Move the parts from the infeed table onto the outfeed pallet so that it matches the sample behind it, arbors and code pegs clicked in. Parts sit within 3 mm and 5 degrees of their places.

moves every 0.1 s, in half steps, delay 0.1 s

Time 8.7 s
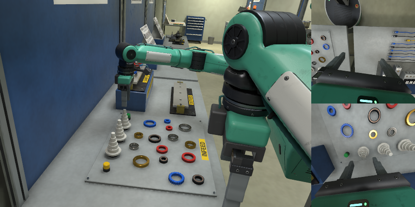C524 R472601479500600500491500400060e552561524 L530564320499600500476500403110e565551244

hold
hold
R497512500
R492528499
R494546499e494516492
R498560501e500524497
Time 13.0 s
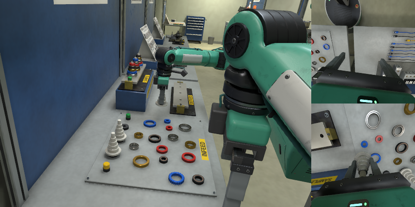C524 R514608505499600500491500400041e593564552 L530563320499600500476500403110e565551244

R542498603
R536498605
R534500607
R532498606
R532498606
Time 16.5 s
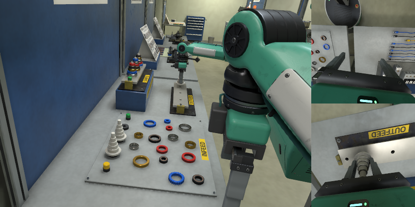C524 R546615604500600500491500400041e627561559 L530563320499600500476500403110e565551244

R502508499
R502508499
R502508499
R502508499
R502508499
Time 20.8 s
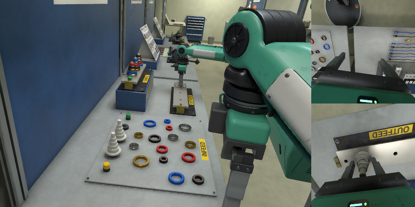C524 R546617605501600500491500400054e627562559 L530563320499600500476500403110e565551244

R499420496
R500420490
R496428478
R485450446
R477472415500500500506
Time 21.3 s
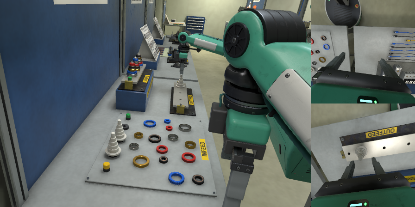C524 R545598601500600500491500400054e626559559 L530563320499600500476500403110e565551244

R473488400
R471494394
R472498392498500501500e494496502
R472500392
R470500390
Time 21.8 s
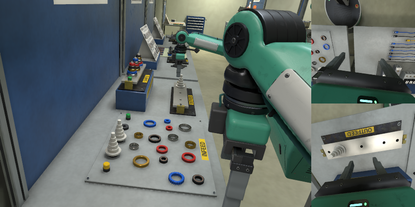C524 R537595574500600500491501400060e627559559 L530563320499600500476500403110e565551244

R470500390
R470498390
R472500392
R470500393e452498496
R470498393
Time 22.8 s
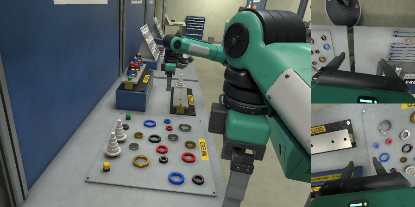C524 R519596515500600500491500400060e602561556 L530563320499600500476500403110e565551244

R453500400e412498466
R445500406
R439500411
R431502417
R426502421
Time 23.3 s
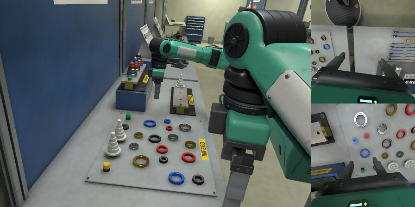C524 R504596489501600500491500400060e578561545 L530563320499600500476500403110e565551244

R424502422
R424502422
R424502425e423492423
R425504426e427488419
R426512428
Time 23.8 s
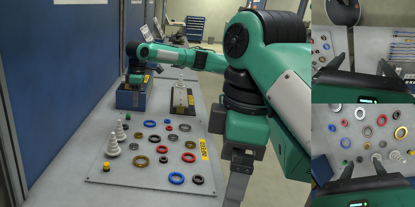C524 R484597469501600500491500400060e554561526 L530563320499600500476500403110e565551244

R434520435
R453530453
R472534473
R488528491
R498520501
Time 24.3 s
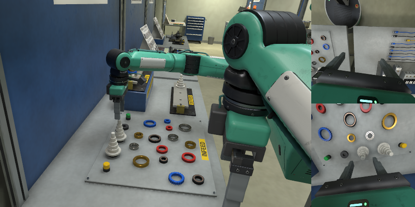C524 R468603453501600500491500400060e542562508 L530564319499600500476500403110e565551244

R502510503
hold
hold
hold
hold
R502498503
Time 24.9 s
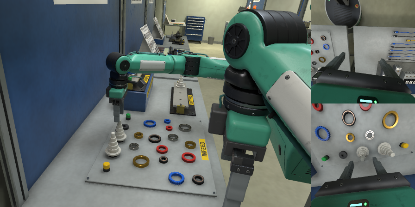C524 R468606453501600500491500400060e542564508 L530564320499600500476500403110e565551244

R504498505
hold
hold
hold
R504510502
R505522504
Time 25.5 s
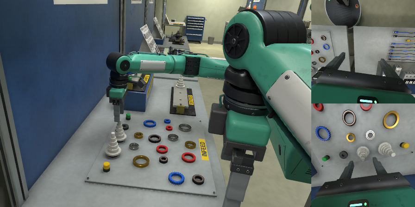C524 R468606453500600500491500400060e542564508 L530563320499600500476500403110e565551244

R504538502
R504552502
R504560502e504526499
R501556502
R503546500
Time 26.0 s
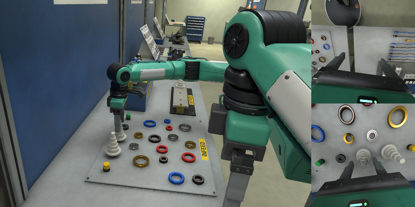C524 R468618454501600500491500400060e543569509 L530563320499600500476500403110e565551244

R503536500
R501522502
R503510500
hold
hold
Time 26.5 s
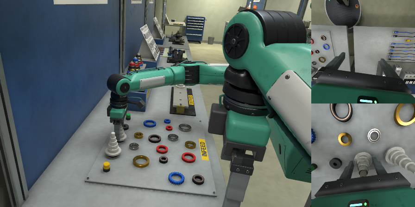C524 R468627454501600500491500400060e543574508 L530564320499600500476500403110e566550244

R502498503500500503460
R502500503500500503460
R503500500500500500460
R503498500
R503498500500500500460
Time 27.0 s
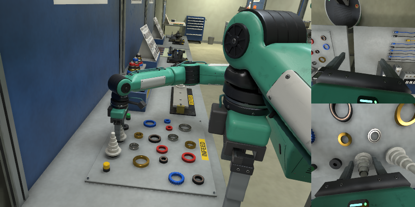C524 R468627454499600500491500400060e544574509 L530563320499600500476500403110e566550244

R502498503500500500490
R501498502500500500490
R501498502500500500490
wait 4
R504484502
R504466502
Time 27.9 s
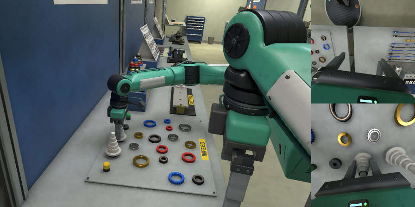C524 R468627454500600500491500400041e544574509 L530563320499600500476500403110e566550244

R509438508
R519422518e506458521
R539428539
R560446557
R573470571
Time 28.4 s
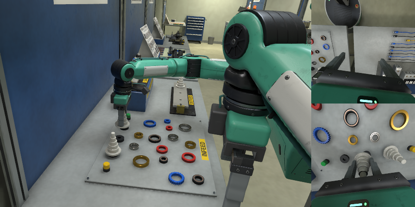C524 R471614456499600500491500400041e546566515 L530564320499600500476500403110e565551244

R579488576
R580500577
R580500577
R580500577e579496566
R580500577
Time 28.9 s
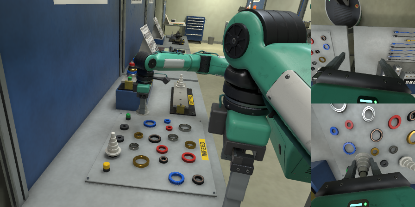C524 R493609478499600500491500400041e565567536 L530563320499600500476500403110e566551244

R577500580
R572502583
R566502588
R561500592
R555498594
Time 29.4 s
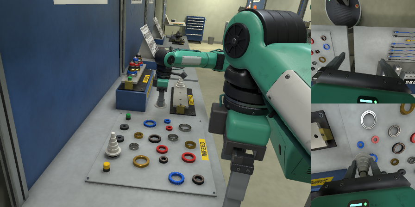C524 R513609500499600500491500400041e590566551 L530563320499600500476500403110e565551244

R549498599e581488525
R542498601e574484519
R540498600e568488514
R540498600e566492511
R540498600e560492507
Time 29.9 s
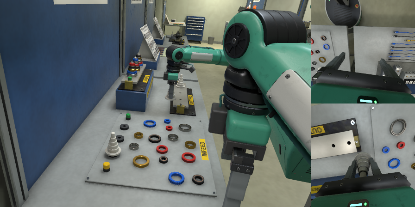C524 R525609527500600500491500400041e613563558 L530563320499600500476500403110e565551244

R539498603e556494505
R539498603e550492503
R540498600e544492502
R539498599e536490501
R537500597
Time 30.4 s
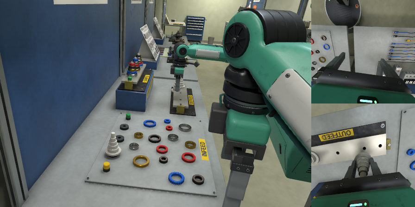C524 R536609556500600499491499400041e629561559 L530563320499600500476500403110e565551244

R535506591
R529516568502500499500
R517524542
R509522518
R504516505
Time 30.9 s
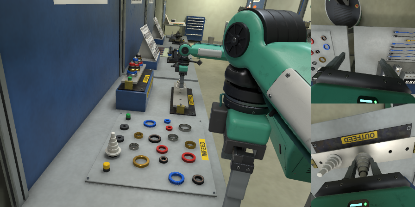C524 R543612576500600500491500400041e635560559 L530563320499600500476500403110e565551244

R502506499
R500500497
hold
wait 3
R501498494
hold
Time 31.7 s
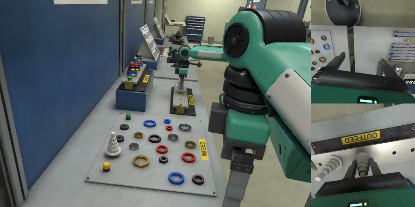C524 R544616578500600500491500400041e635560559 L530563320499600500476500403110e565551244

hold
R502496499
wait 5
R502500499
R502504499
R502506499
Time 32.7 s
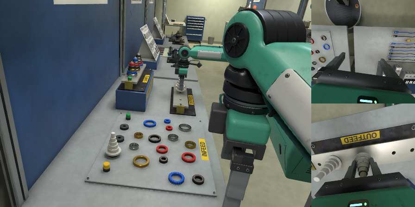C524 R544616577500600500491500400041e635560559 L530563320499600500476500403110e565551244

R502508499
R502508499
R502508499
R502508499
R500512497
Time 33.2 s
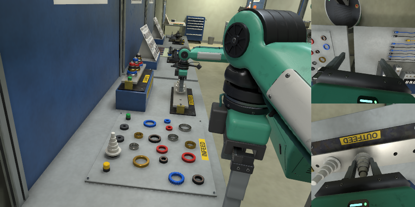C524 R544619577500600500491500400041e635561559 L530563320499600500476500403110e565551244

R502512499
R502510499
R502512499
R500516497
R500520497
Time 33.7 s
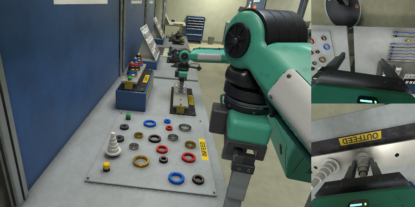C524 R544621577500600500491500400041e635561559 L530563320499600500476500403110e565551244

R499500498
hold
hold
hold
hold
hold
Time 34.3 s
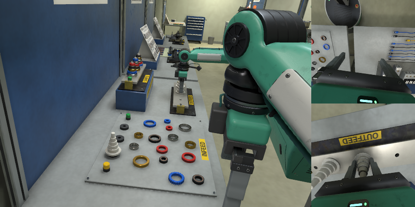C524 R544621577500600500491500400041e635561559 L530563320499600500476500403110e565551244

R499496498
R498494497
hold
hold
hold
R500496497
hold
hold
hold
R502496499
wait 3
R502498499500500500514
R502498499500500500513
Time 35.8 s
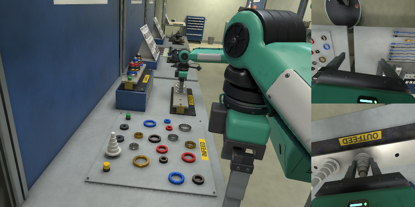C524 R544621577500600500491500400041e635561559 L530563320499600500476500403110e565551244

hold
hold
R502492499
R500472497
R499448498
R499426498
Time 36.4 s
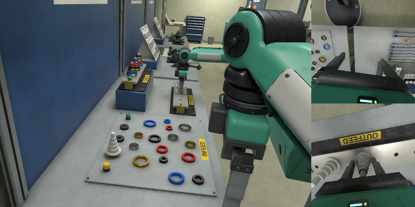C524 R544618577500600500491500400054e635561559 L530563320499600500476500403110e565551244

R498416494
R496420481
R489432461
R476456431
R465480403500500500506
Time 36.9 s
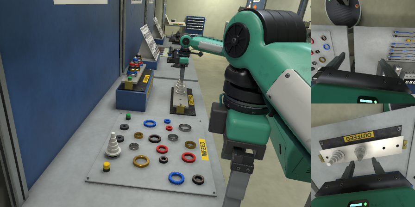C524 R542598573500600500491500400054e633559559 L530563320499600500476500403110e565551244

R461494394
R461498394e453498500
R464498395e450500497
R466498393e445504496
R466500393
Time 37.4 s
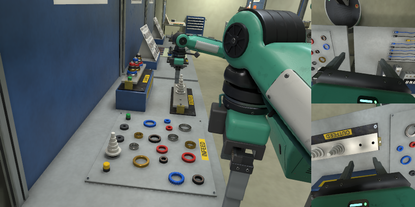C524 R532596545500600501491501400060e622559559 L530563320499600500476500403110e565551244

R463498393
R462498396
R462500396
R461498397
R458498397
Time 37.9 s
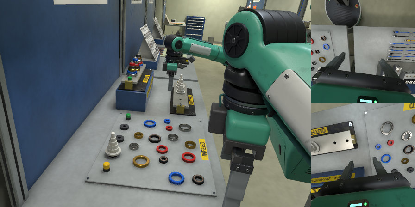C524 R522596519501600500491500400060e602561556 L530563320499600500476500403110e565551244

R454500397e412502466
R449500401e409498458
R447500405e410498453
R444502405
R441502407500500503500
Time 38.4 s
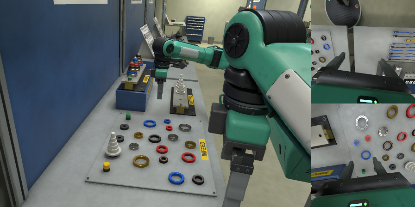C524 R509596492501600500491500400060e578562545 L530563320499600500476500403110e565551244

R439500408
R439500408
R439500408
R439502411
R439502411e431490414
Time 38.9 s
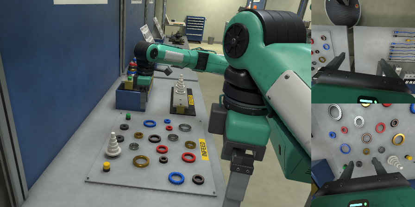C524 R490597463500600500491500400060e555562526 L530563320499600500476500403110e565551244

R439502411e439488411 Le500498500
R439502411e443490407
R441510411
R446520421
R460528443
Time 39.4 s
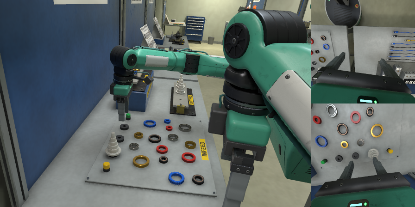C524 R472599438501600500491500400060e538560501 L530563320499600500476500403110e566551244

R477534465
R490530487
R499520498
R501510502
hold
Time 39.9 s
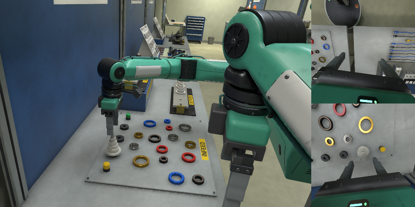C524 R466606429500600500491500400060e534563491 L530563320499600500476500403110e565551244

hold
hold
hold
hold
R504498505
R505498506
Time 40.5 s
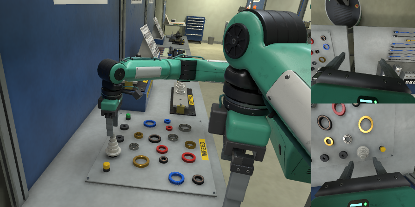C524 R466607429500600500491500400060e534564491 L530563320499600500476500403110e565551244

hold
hold
hold
R503508500
R503520500
R503538500
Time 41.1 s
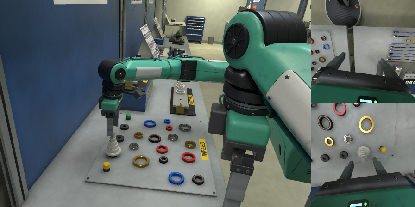C524 R466607429500600500491500400060e534564491 L530563320499600500476500403110e565551244

R503550500
R504556499
R503554500e502524496
R504546502e503520498
R504534502e503518498
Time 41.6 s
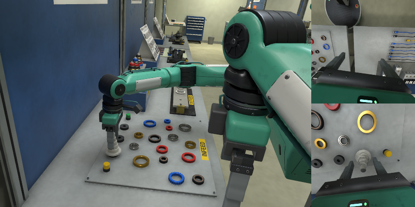C524 R466621429500600500491500400060e535571491 L530564320499600500476500403110e565551244

R503522500e501514494
R501510502e499506496
hold
hold
R503498500500500500460
